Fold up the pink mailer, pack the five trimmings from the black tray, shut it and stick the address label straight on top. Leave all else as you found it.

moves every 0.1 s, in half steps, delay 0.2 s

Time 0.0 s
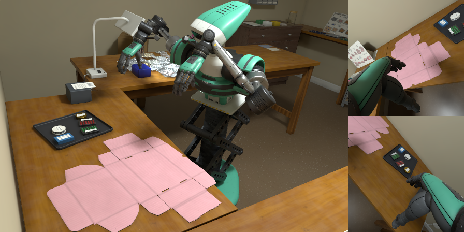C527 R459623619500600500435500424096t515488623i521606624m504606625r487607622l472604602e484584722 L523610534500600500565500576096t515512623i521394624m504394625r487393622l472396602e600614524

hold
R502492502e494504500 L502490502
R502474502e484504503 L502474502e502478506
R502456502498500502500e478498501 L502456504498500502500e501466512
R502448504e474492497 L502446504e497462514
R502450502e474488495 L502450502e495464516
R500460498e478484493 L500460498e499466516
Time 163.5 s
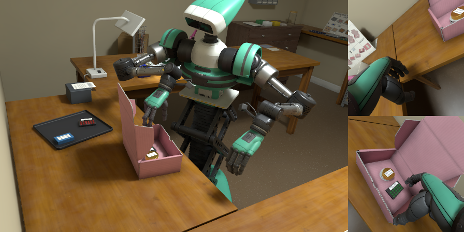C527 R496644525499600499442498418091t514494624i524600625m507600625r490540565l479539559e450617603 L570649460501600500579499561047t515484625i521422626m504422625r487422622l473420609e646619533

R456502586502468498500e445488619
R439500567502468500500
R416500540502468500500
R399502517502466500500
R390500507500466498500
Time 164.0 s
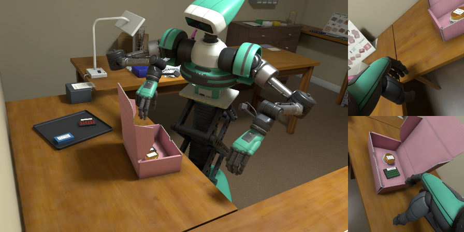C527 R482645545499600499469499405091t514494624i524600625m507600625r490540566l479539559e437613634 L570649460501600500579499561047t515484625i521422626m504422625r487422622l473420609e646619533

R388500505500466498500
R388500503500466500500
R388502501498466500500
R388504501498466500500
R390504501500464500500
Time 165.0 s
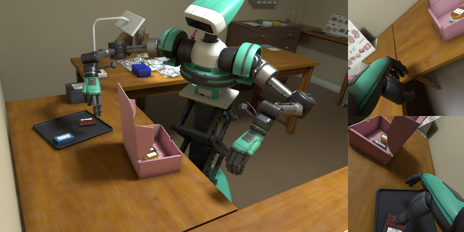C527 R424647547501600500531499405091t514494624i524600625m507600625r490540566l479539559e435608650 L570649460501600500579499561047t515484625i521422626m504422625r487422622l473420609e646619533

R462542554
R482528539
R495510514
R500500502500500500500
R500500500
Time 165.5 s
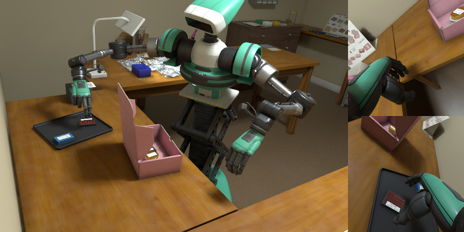C527 R415654556500600499538499407091t514494624i524600625m507600625r490540566l479539559e436609654 L570649460501600500579499561047t515484625i521422626m504422625r487422622l473420609e646619533

hold
R500502500t501503500i500497500m500497500
R502520502t501505500i500494500m500495500
R504540502t500505500m500495500
R504548502t500505500i500495500m500495500
R504546502t500505500i500496500m500495500
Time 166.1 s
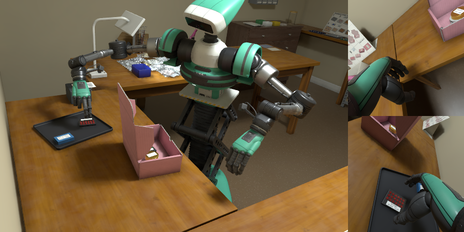C527 R415657556500600500537499407083t515498624i524595625m506596625r490540566l479539559e436610654 L570649460501600500579499561047t515484625i521422626m504422625r487422622l473420609e646619533

R502540502t500505500m500497500
R500534500t500502500m500498500
R500518500m500499500
R500506500
hold
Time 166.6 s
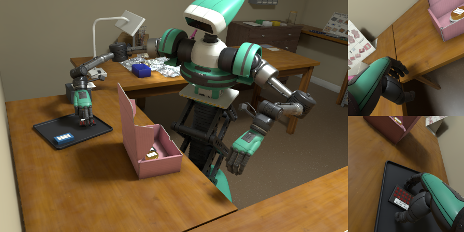C527 R416668557501600500537499407072t515504624i524591625m506591625r490540566l479539559e437612654 L570649460501600500579499561047t515484625i521422626m504422625r487422622l473420609e646619533

hold
Rt500505500i500495500m500495500
hold
Rt500505500i500495500m500495500
Rt500504500i500495500m500495500
Rt500504500i500495500m500495500
Rt500504500i500495500m500495500
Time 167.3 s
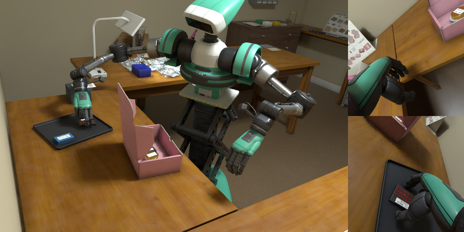C527 R416668557500600500537499407062t515508624i524585625m506585625r490540566l479539559e437612654 L570649460501600500579499561047t515484625i521422626m504422625r487422622l473420609e646619533

Rt500504500i500495500m500495500
Rt500504500i500495500m500495500
Rt500504500i500495500m500495500
Rt500504500i500495500m500495500
Rt500502500i500499500m500499500
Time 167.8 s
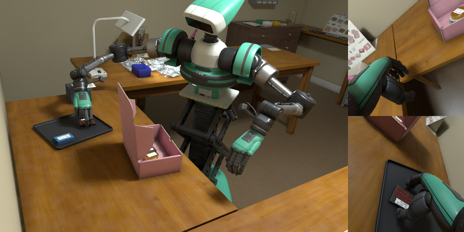C527 R416668557500600500537499407048t515514624i524577625m506578625r490540566l479539559e437612654 L570649460501600500579499561047t515484625i521422626m504422625r487422622l473420609e646619533

Rt500509499i500497500m500497499r500500498l500500499
Rt501516498i499494499m500495498r500500497l500500497
Rt501518497i499492499m500493498
Rt501519497i499490498m500491498r500500497l501501497
Rt501518497m500490498r500500497
Rl501501498
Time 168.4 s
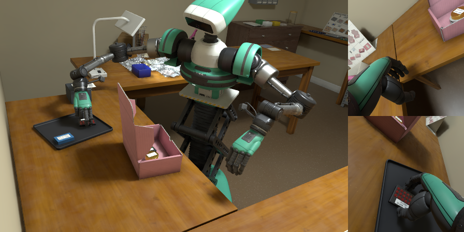C527 R416668557500600500537499407045t515516624i523576625m507576625r490540563l479540556e437612654 L570649460501600500579499561047t515484625i521422626m504422625r487422622l473420609e646619533

Rm499491498r500500497l500500498
hold
R500480500r500501497l500500498
R500444500
R512426499500502500500
R534432496500508500500r500501499l500501499
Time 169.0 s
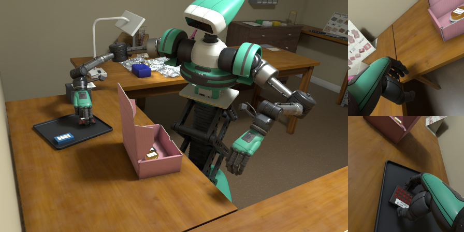C527 R416663557500600499537499407045t515516624i523576625m506576625r490541558l479540553e436611654 L570649460501600500579499561047t515484625i521422626m504422625r487422622l473420609e646619533

R560452493502516500500
R583472486500526500500
R599484486500530500500r500501499l500501499
R603486485500532500500
R605484485500532500500
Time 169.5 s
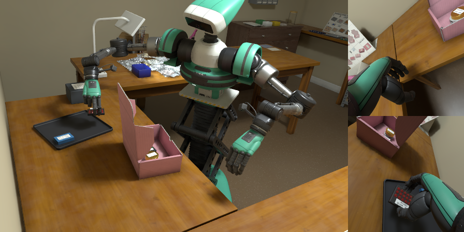C527 R433652554500600500521500402045t515516624i523576625m506576625r490542557l478542551e437606660 L570649460501600500579499561047t515484625i521422626m504422625r487422622l473420609e646619533

R608484487500532498500e497500486
R608486487500532498500e495504472
R607486485500532498500
R605484483500532498500
R605484481500532500500
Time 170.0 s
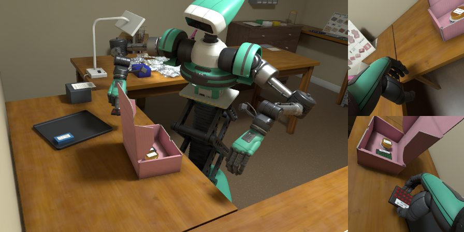C527 R461648550500600500492500400045t515516624i523576625m506576625r490542556l478542551e436607655 L570649460501600500579499561047t515484625i521422626m504422625r487422622l473420609e646619533

R603486479500532500500
R601488477502532500500
R590490464502532500500e528524369
R569494439500532500500
R548498418500532500500
